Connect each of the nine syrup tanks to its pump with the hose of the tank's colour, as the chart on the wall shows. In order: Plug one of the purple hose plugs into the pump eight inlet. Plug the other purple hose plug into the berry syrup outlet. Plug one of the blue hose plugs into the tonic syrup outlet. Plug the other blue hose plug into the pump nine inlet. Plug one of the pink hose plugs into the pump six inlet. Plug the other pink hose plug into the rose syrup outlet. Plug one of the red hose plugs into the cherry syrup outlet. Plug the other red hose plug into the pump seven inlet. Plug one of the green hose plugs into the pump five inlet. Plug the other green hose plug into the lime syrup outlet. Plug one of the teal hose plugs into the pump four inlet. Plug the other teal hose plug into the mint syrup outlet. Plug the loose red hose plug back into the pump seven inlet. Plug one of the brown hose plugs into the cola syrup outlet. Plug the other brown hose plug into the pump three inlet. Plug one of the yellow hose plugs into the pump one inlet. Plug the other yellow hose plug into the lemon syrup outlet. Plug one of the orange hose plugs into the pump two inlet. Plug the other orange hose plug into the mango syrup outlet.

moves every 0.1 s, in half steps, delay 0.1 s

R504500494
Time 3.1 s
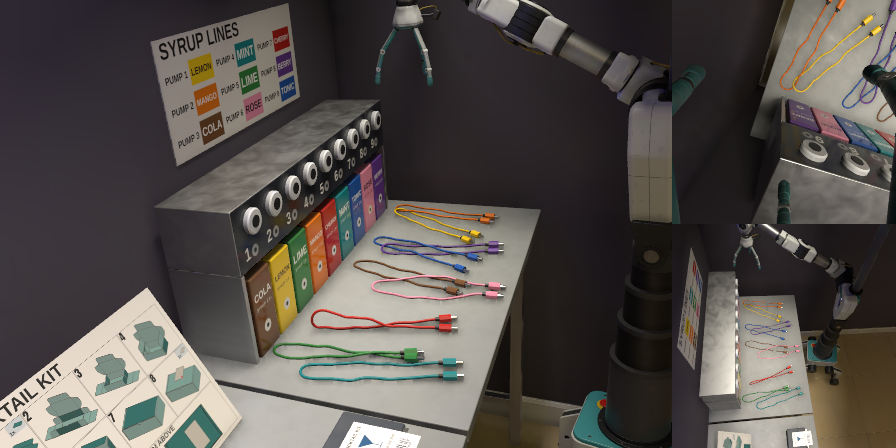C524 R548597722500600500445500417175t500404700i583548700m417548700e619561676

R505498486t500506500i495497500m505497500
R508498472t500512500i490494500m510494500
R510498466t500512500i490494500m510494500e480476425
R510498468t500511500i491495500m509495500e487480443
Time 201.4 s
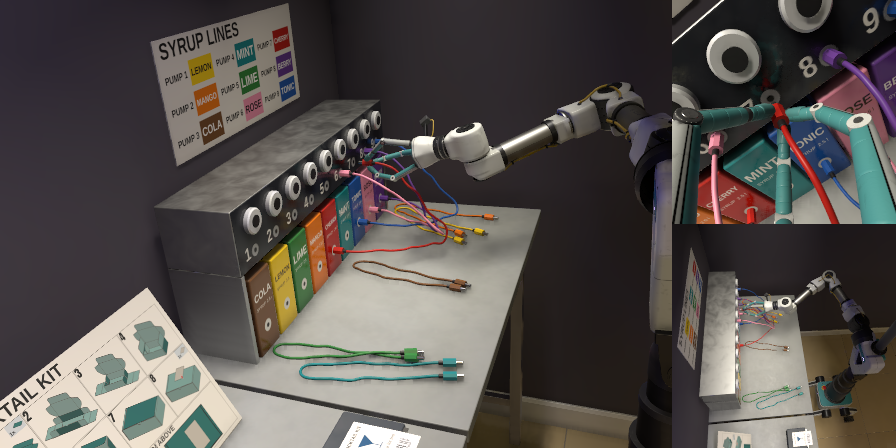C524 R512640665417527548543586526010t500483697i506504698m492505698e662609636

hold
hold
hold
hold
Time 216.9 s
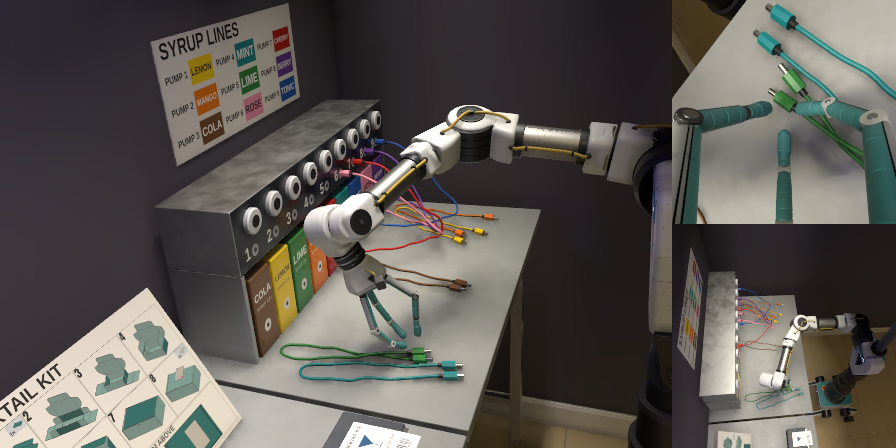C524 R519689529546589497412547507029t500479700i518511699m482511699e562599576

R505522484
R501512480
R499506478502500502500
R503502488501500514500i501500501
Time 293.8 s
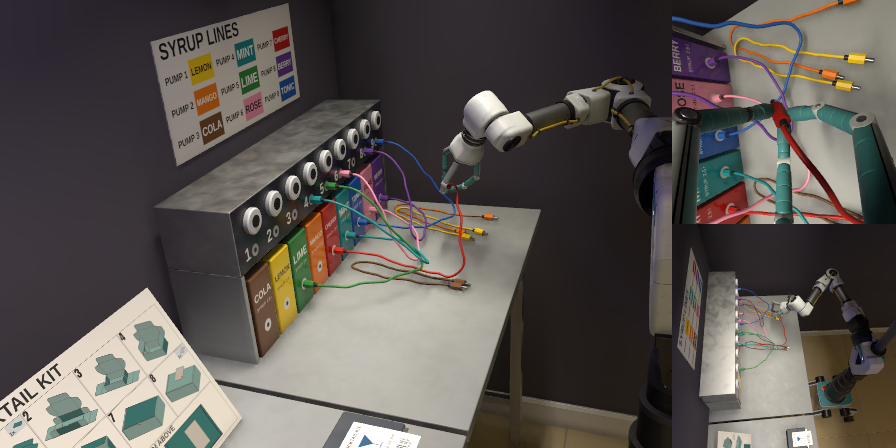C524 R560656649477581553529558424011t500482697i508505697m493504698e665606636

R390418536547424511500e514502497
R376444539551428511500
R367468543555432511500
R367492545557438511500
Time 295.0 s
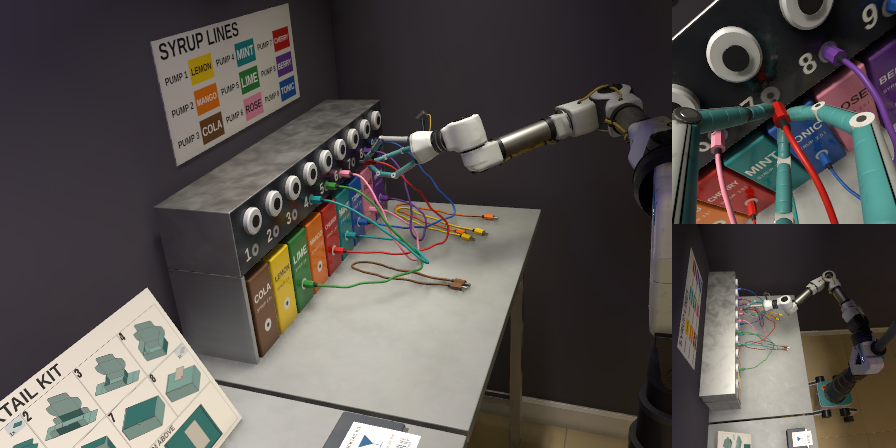C524 R512640665419535548550584522011t500482697i508505697m493504697e660610636

hold
hold
hold
hold
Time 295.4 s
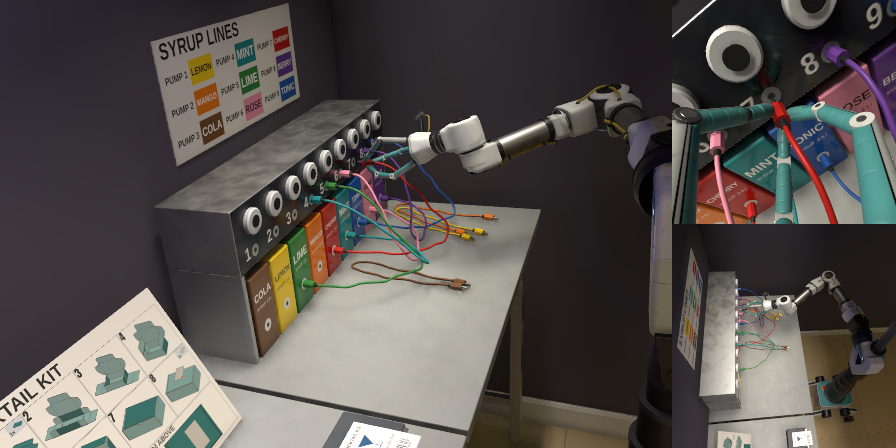C524 R511640665419534548549584523011t500482697i508505697m493504697e660609636

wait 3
R494496500
R488496503500502500500
R484496505
R484496503
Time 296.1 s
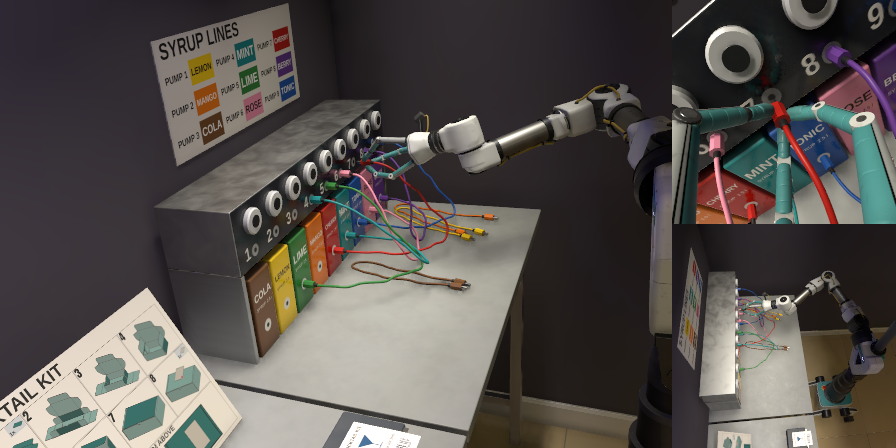C524 R510640665419534548549584523011t500482697i508505697m493504697e659609636

R488494501
R490494501
R490496503
R490498503
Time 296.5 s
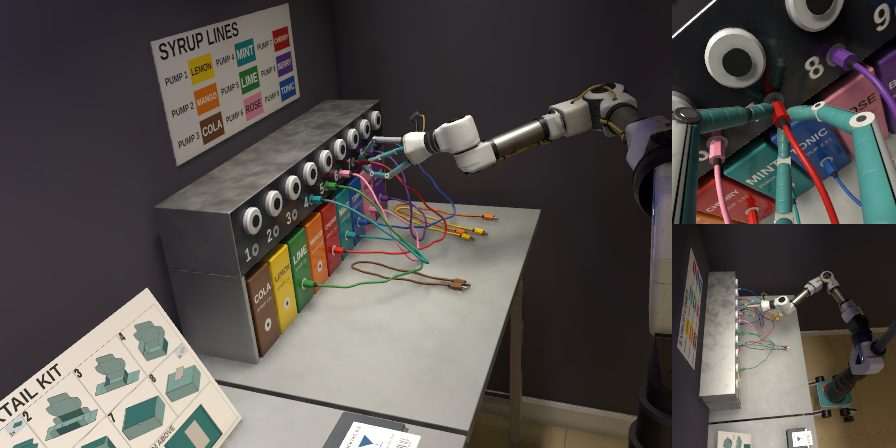C524 R508640666419534548549584522011t500482697i508505697m493504697e657609637

R488498503
R488498501
R488498501
hold
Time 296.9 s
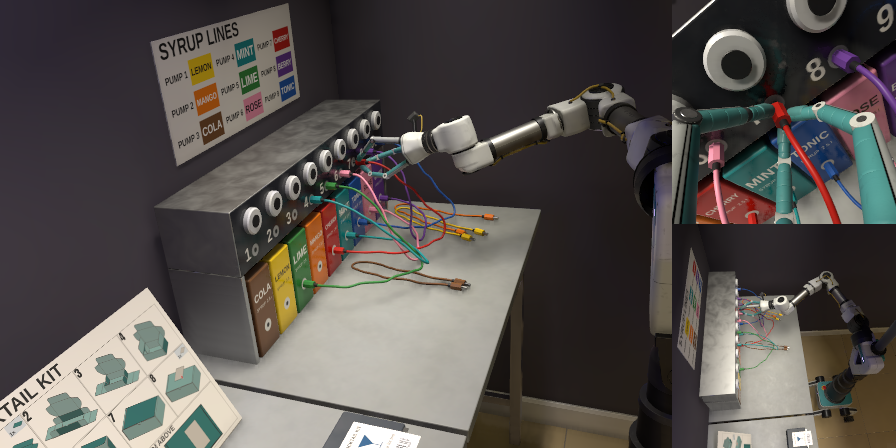C524 R507640667419534548549584522011t500483697i508505697m493505697e655609637

hold
hold
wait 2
R492498502t500523492i465480480m535480480
R486498503t500528489i460477475m539477475
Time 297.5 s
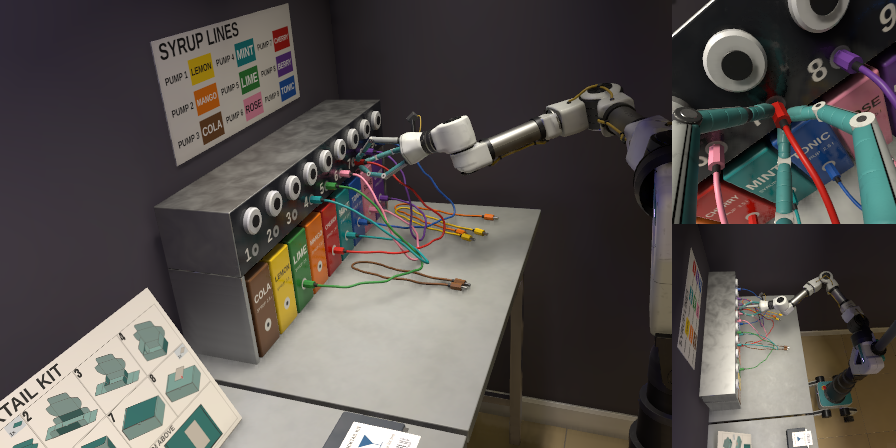C524 R506640667419534548549584522011t500483697i508505697m493505697e654609637

R480498505t500529489i460476475m540477474
R476500507m541476474
R476500507t500527489i460475474m541475473
R473500509t500530488i461476476m539476475
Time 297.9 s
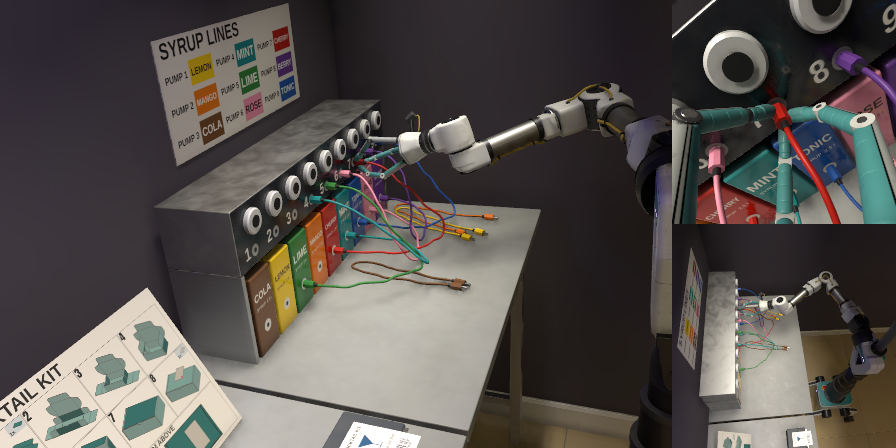C524 R505640668419534548549584522010t500484696i507506697m494505697e653609637

hold
hold
R490502501
R498500498
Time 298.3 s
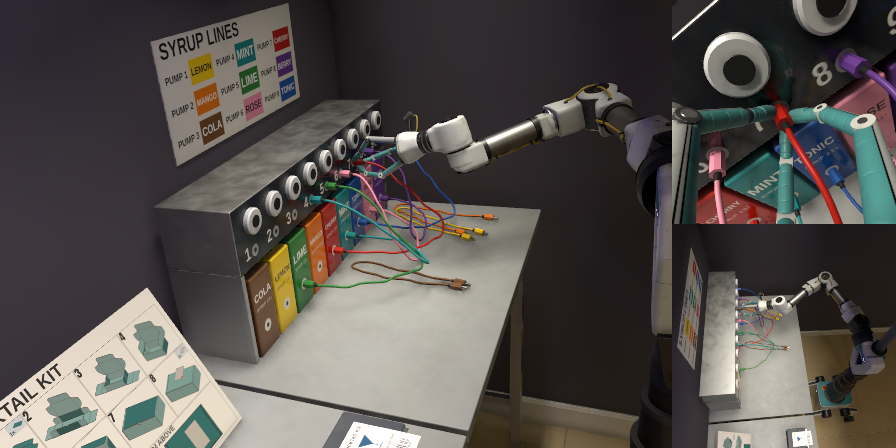C524 R504639668419534548549584522010t500485695i507507697m494507697e652609637

R504500496
R508498494
hold
hold
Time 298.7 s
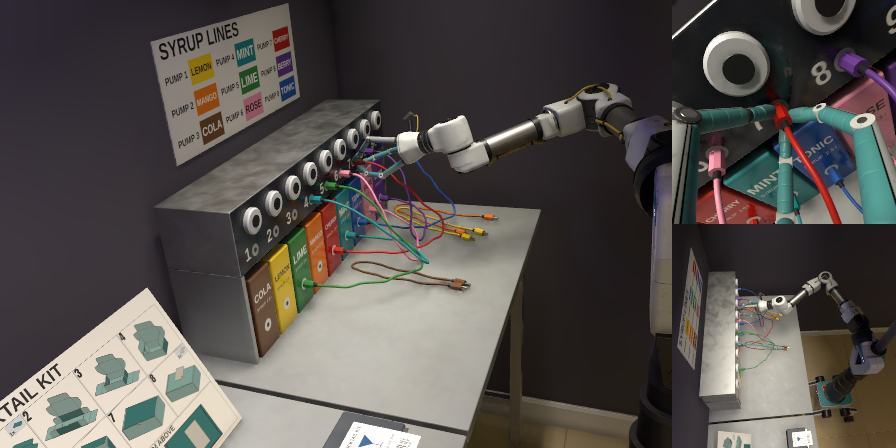C524 R504640668419534548549584522010t500484696i507506697m494506697e653609637

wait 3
R502498496
R500496498t500523491i470482483m530482483
Rt500508498i489493496m511493496
Rt500499500i501500500m499500500
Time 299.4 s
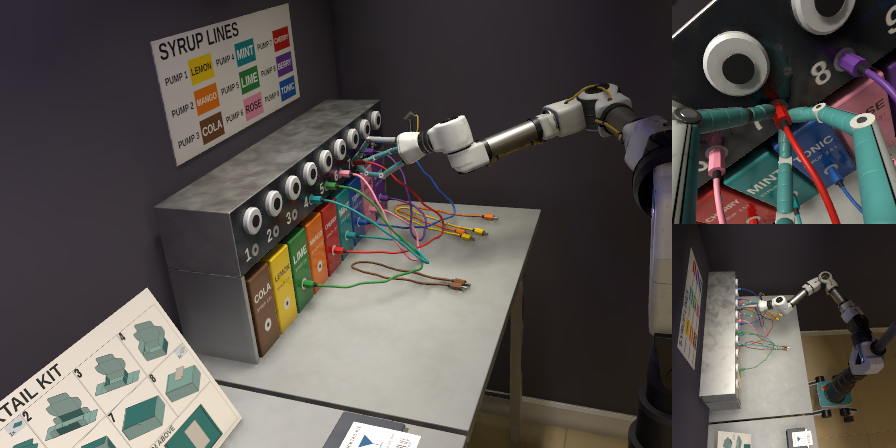C524 R504640668419534548549584523010t500484696i507506697m494506697e653609637

Rt500499500i501500500m499500500
R498498498t500498500i501501500m499501500
Rt500498500i501501500m499501500
Rt500497500i503502500m498502500
Rt500497500
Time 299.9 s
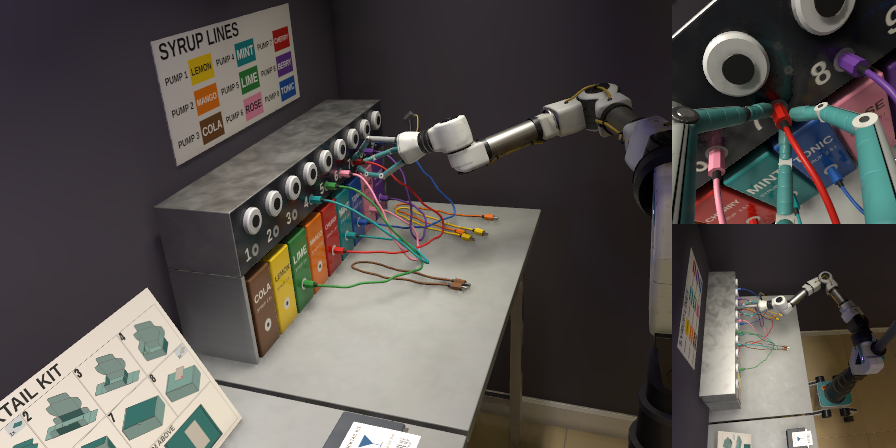C524 R504640668419534548549584522016t500481696i509508698m491507698e653609637

Ri504502500m496502500
Rt500497502i507503501m491503501
R504494496i508503501m491503501
R515490489t500497502
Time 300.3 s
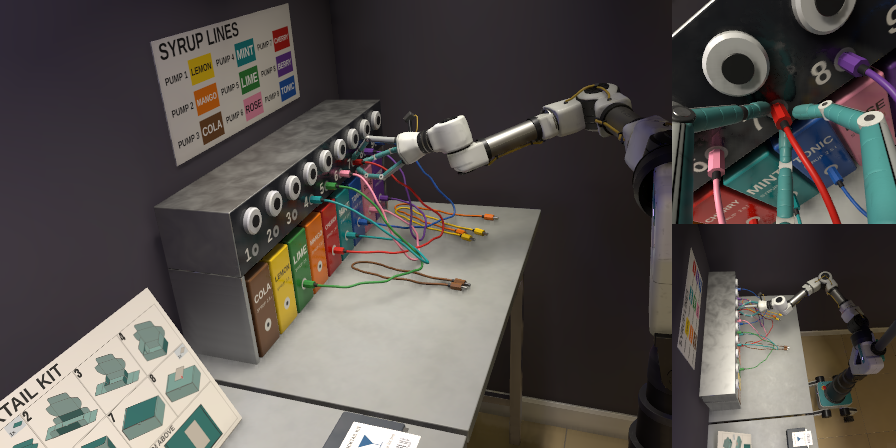C524 R504640668419534548549584522025t500478697i514510698m486510698e653609637

R525486481t500497502
R542480472
R556474465t500501500m499500500
R566470458498502502500i501500501
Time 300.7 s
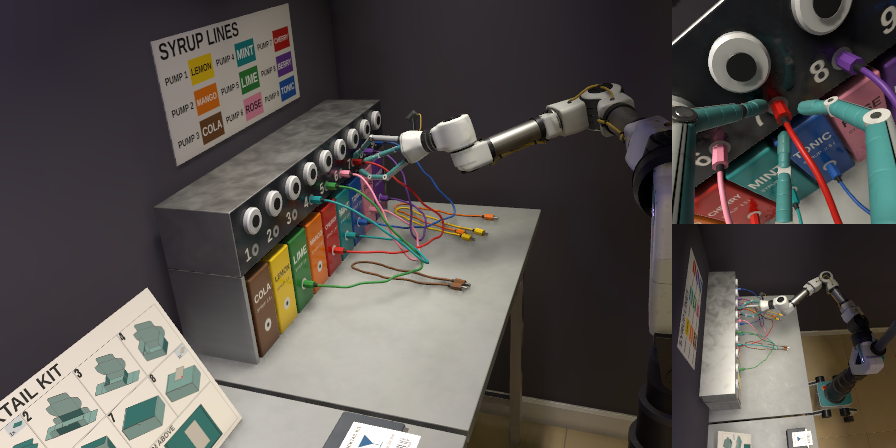C524 R507639666419534548549584522035t500474699i520512699m481512699e656609637

R577466452490504505500t500503500i499499500m501499500
R587460447467514510500t500503499i497497499m504497499
R597456441441524513500t500514496i481489494m519489494
R602454437417534512500t500500501i500499500m501500500
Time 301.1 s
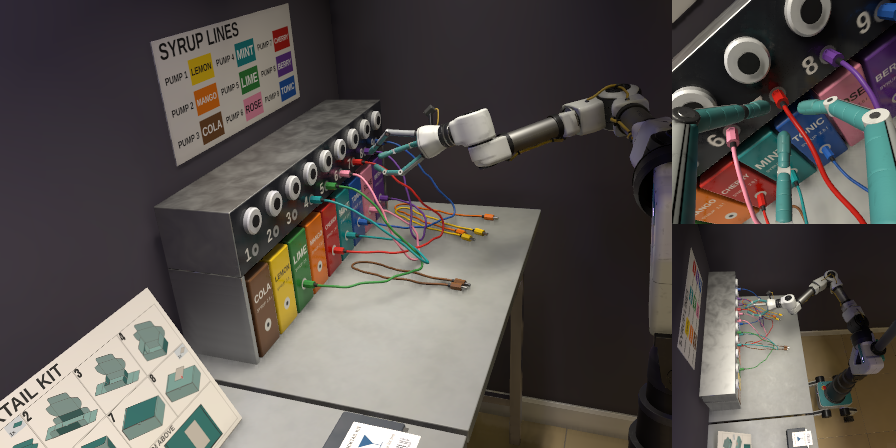C524 R518634660420535548548586517032t500477699i519511699m481511699e666610636

R604458434403544509500t500512497i486492495m514492495
R604466430396552504500t500494503i509505504m490506504
R602474427392560500500
R594490421390570496500i510506504
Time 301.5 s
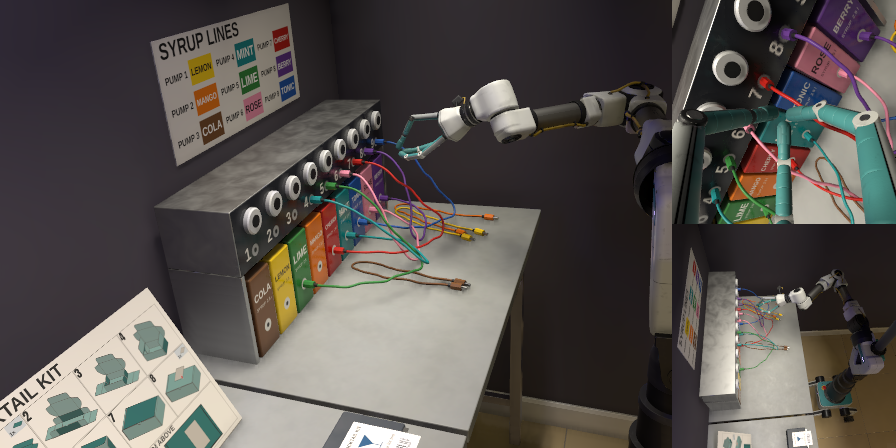C524 R534629651427552544540585467007t500487697i508504696m493504696e675609634

R583504412392580492500t500498500
R561522401395590486500m499500500e458454508
R542536396399598480500e437444509
R522546395407608477500
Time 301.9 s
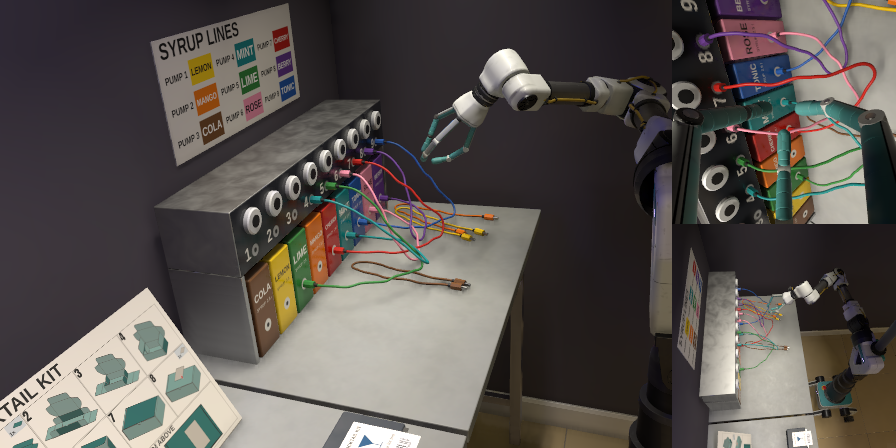C524 R549631639443576532517549414029t500479699i518510700m482511700e674606634

R508558396413614471500
R497566402424620466500
R491576407430622460500e392452500
R487586415440626457500e388460496
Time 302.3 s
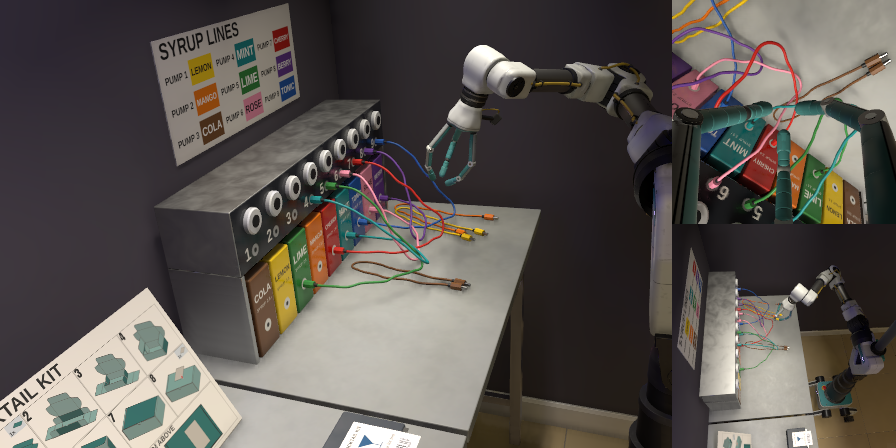C524 R553641622469594515466504406029t500479699i518510700m482510700e660596635

R484594425451626451500e388472494
R482602435461626448500e384484490
R481610443471624444500e384498488
R480612455481620443500e387506484
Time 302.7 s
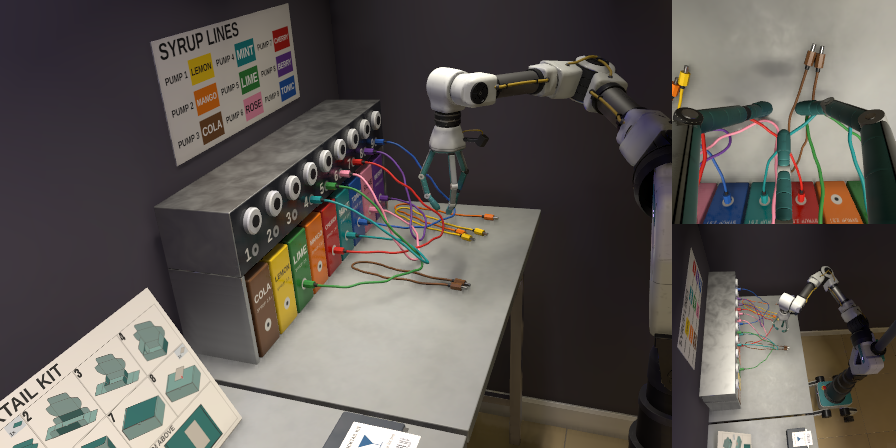C524 R553655609498600497415497447029t500479699i518510700m482510700e642590634

R482606465489614441500e391514482
R485594475499610446500e405516481
R489578481507604452500e425516482
R493558488516598463500e451510487
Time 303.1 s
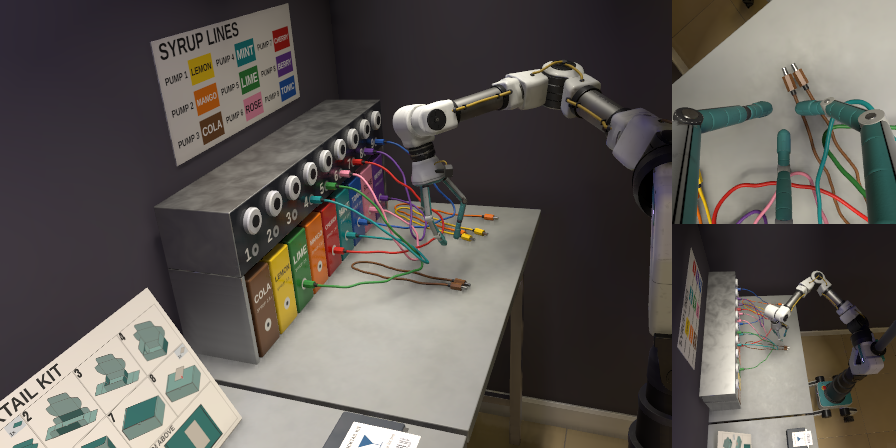C524 R551672602523596482403524506029t500479699i518510700m482510700e625591631

R496536492520588471500e470500490
R498518494517564483500e486498495
R502508494511538491500
hold
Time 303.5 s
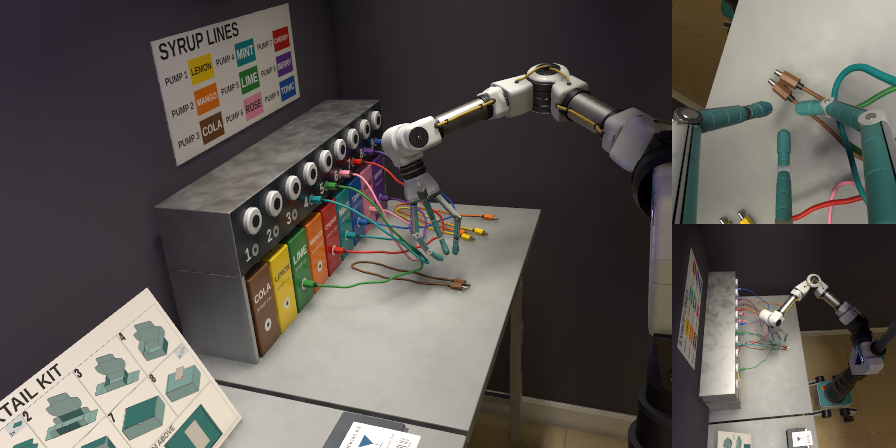C524 R551679600530592476423538551029t500479699i518510700m482510700e618592629

R500498498
hold
hold
R508518492496500496500
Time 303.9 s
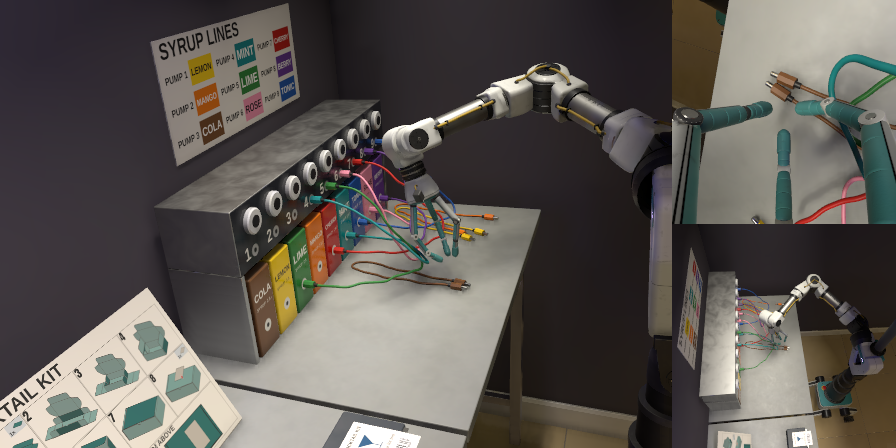C524 R551680600530592476427538557029t500479699i518510700m482510700e618592629

R517538485493498490500
R525556479491498485500
R525562479489498483500
R519556483
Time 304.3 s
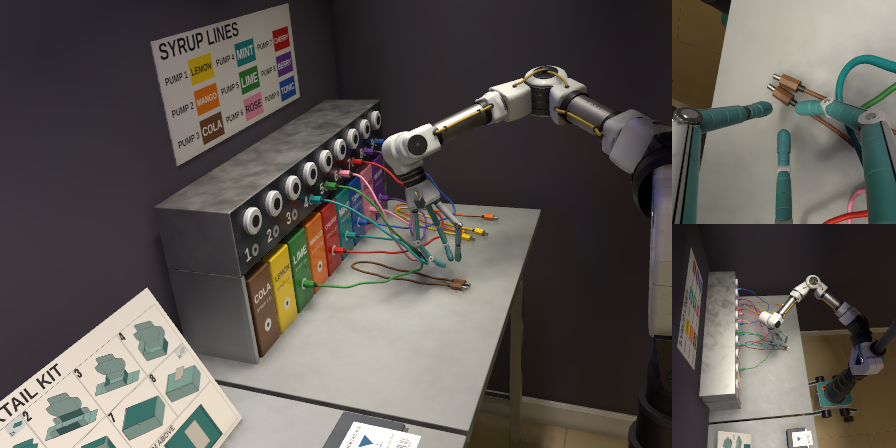C524 R553684599533591474429542556029t500479699i518510700m482510700e617594629

R513546489
R503532488
R495520486
R489512481
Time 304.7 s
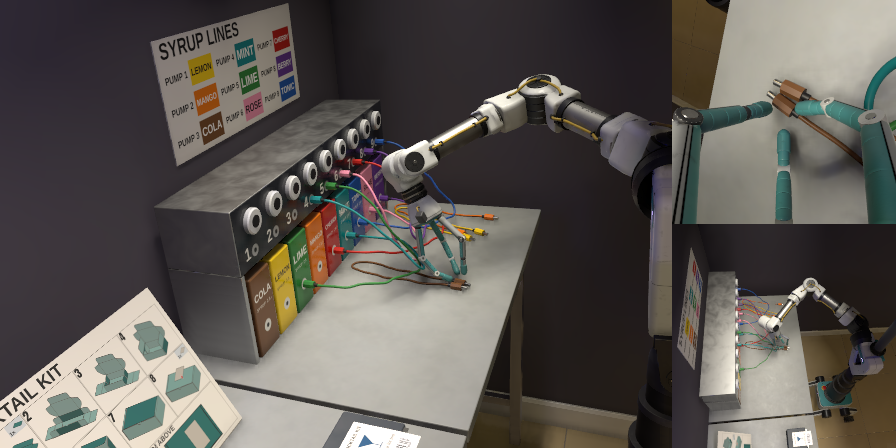C524 R555692597538588471431548554029t500479699i518510700m482510700e614598629

R487506481502500502500
R497502488507500510500e510490503
R506498496515500519500i503502501
R510502501515500519500i504503501
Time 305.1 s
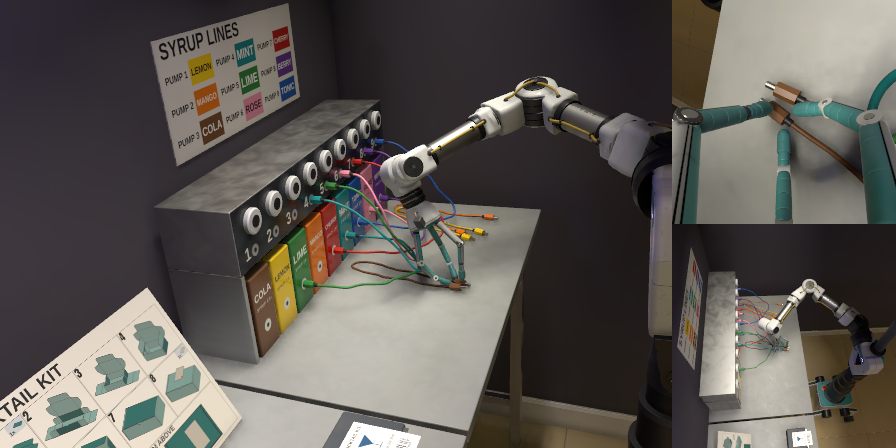C524 R554694595538588471431547554027t500479699i515509699m482510700e613599628

R510508499
R508510496
R508508492
R513508489
